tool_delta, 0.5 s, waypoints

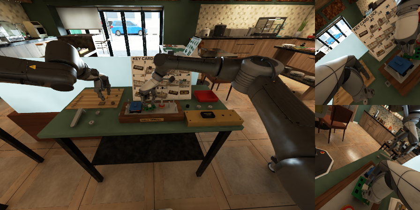R -47 367 475, 5 100 1, -93 5 -37, 7, tips 16 34 134, 17 66 135, 7 48 70, -11 45 62. L -262 290 453, 0 100 0, -13 0 -99, 20, tips 14 -25 134, 16 -75 136, 7 -47 80, -11 -43 71. Base. Camera 443, 0 62 79, 100 0 0

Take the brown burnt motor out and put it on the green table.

R500500494500500500493t500507499i500496499m500500500r500499500 L500500500500500500499t500500500i499499500m500500500r500500499 B500500500
